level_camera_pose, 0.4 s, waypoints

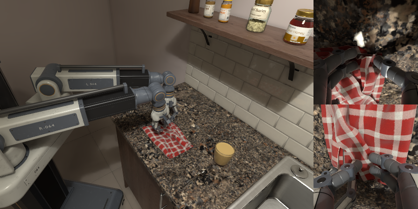R 43 685 701, 14 98 17, -83 21 -51, 10, tips 0 -14 145, 12 13 146, -12 13 147. L 77 725 792, 3 97 -23, 94 5 35, 24, tips 0 21 144, 12 -21 146, -12 -20 146. Camera 744, 1 61 79, 100 -2 0
R511671425514598517417521449010t500500500i500500500m500500500 L519681448503597477594505535024t500500500i500500500m500500500

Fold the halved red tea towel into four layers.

Rt500499500 L519682448503597477594506535014t500495500i500506500m500505499
